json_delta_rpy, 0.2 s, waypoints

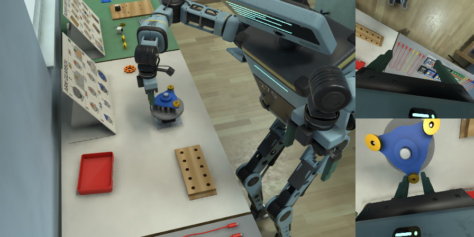R 462 -324 951, 0 0 -100, 29 96 -1, 32. L 364 360 1222, 0 0 -100, 0 100 0, 110. Base. Camera 884 713 1894, -33 -64 -69, -87 49 -4

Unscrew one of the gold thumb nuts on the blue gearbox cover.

{"right": {"position": {"x": 18.5, "y": -13.7, "z": 0.0}, "rotation": {"roll": 0.5, "pitch": -0.5, "yaw": 0.4}, "grip": 0.27}, "left": {"position": {"x": 2.1, "y": 0.9, "z": -0.8}, "rotation": {"roll": -0.1, "pitch": 0.1, "yaw": 0.0}}, "base": {"forward": 0.2, "left": 0.0, "turn_left": 0.1}}
